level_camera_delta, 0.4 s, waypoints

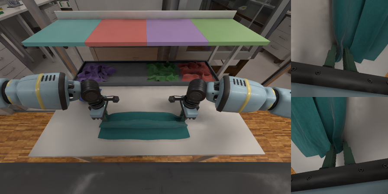R 203 516 268, 0 100 -6, 0 6 100, 18. L -219 516 268, 0 100 -5, 0 -5 -100, 17. Base. Head 0 52. Camera 1333, 0 78 62, 100 0 0

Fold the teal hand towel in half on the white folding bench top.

R501508493501500499490 L499506492500500500489 B500500500 E500500
